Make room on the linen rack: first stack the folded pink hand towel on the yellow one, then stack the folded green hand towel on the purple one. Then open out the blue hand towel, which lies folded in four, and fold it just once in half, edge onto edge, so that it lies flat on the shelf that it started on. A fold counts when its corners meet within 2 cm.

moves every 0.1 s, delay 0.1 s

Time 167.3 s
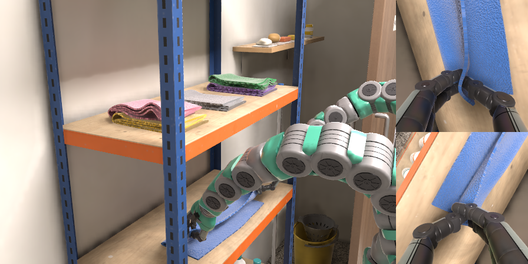C516 R557667620438579504422440484000t500502642i512494642m488506648e651577610 L494667541466579551544562434000t500506645i512497647m488493648e555577469

R482494512500499504500 L493497504502499501500
R475491517501498505500 L490495505502498502500
R470490520501498506500 L489494506502498502500
R468490521501498506500 L489493506502498502500
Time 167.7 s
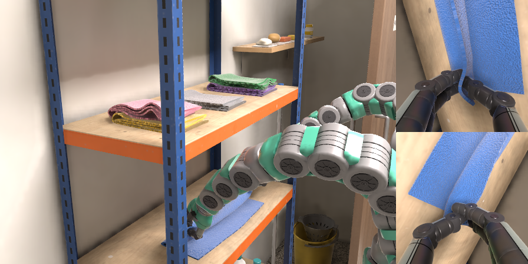C516 R548664626434575502426435482000t500502642i512494642m488506648e649580616 L490666543464577553544564437000t500506645i512497647m488493648e554577470

R473492518501499506500 L491494505502498502500
R482495512501499504500 L494497504
R495499503501500501500 L499500500
R510505492500500497500 L506504496499499499500
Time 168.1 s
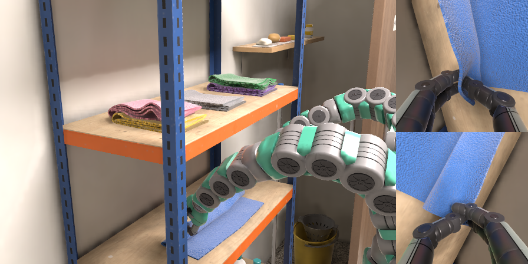C516 R538661632429571501431431480000t500502642i512494642m488506648e644586623 L487664545461575554544566439000t500506645i512497647m488493648e553578471

R521510485500500494500 L511506493498499498500
R525512483500500492500 L512507492497500498500
R524512484500500493500 L512508491497500498500
R522513486500500494500 L512509492497500498500
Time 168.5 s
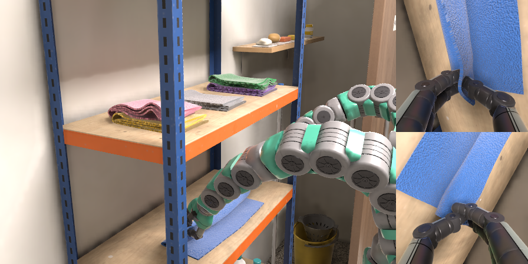C516 R546665626436576502425437480000t500502642i512494642m488506648e646582619 L491666542462577551546563437000t500506645i512497647m488493648e555577471

R518513488499499495500 L512510492498500498500
R514511491499499496500 L511511493498500498500
R511510492 L509509494498500498500
R509508494500500498500 L506506495
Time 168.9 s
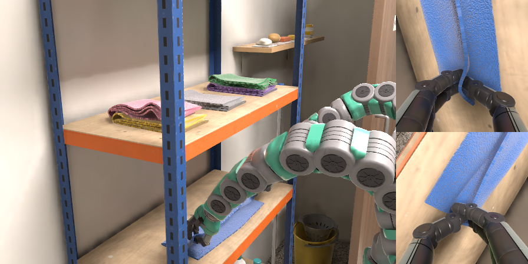C516 R554670621440580501421441480000t500502642i512494642m488506648e648580615 L497671539464580548547560436000t500506645i512497647m488493648e557576470

R505505496 L504504497499500499500
hold
hold
hold
